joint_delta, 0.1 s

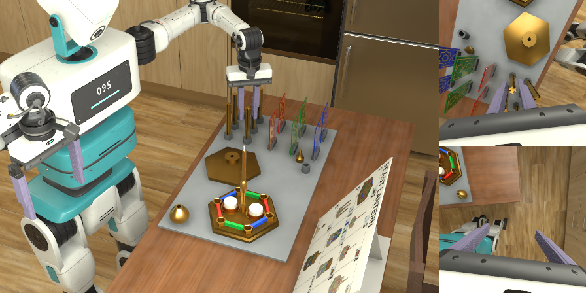R joints 118 71 -76 128 125 -115 66, 274 -291 1167, 0 0 -100, 0 -100 0, 128. L joints 89 93 -84 125 -87 94 -15, 316 413 994, 0 0 -100, -72 -69 0, 31. Torso joints 404. Base. Camera 1096 -835 1997, -46 65 -61, 82 57 -1

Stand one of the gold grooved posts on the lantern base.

L500500500500500500500469 B500500500
